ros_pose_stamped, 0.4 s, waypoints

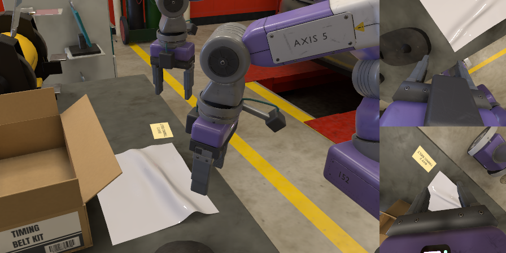R 447 -425 1046, -3 -7 -100, -73 68 -2, 67. L 507 -108 1026, 5 -13 -99, -74 -68 5, 67. Camera 740 336 1395, -35 -80 -48, -91 40 0
right_pose: {position: {x: 0.4468, y: -0.4248, z: 1.0461}, orientation: {x: 0.399, y: -0.916, z: 0.025, w: 0.028}}
right_gripper: {position: 0.0670}
left_pose: {position: {x: 0.5074, y: -0.1085, z: 1.0260}, orientation: {x: 0.914, y: -0.400, z: 0.048, w: 0.048}}
left_gripper: {position: 0.0670}

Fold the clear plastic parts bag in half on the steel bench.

right_pose: {position: {x: 0.4983, y: -0.4235, z: 1.0079}, orientation: {x: 0.529, y: -0.847, z: 0.039, w: 0.038}}
right_gripper: {position: 0.0551}
left_pose: {position: {x: 0.5322, y: -0.1396, z: 0.9934}, orientation: {x: 0.843, y: -0.530, z: 0.067, w: 0.065}}
left_gripper: {position: 0.0551}
